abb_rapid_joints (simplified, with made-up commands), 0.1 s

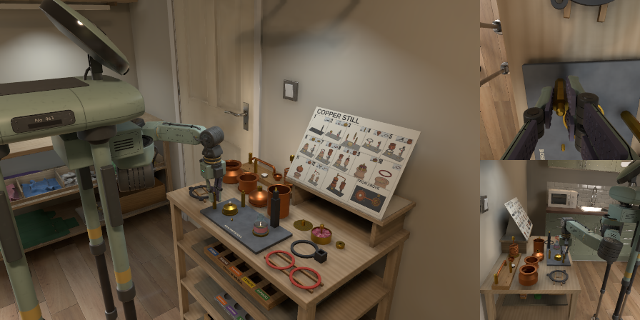R joints -73 93 80 141 -99 -94 24, 528 13 68, 0 0 -100, 100 -3 0, 13. Torso joints 621. Base. Camera -121 -1011 715, 56 74 -38, 80 -61 0
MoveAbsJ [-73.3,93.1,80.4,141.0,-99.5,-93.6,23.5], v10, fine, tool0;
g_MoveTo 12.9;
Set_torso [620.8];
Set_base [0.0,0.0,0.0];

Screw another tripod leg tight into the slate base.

MoveAbsJ [-73.0,91.2,79.6,141.1,-98.8,-95.6,52.6], v80, fine, tool0;
g_MoveTo 9.1;
Set_base [0.1,-0.1,0.0];
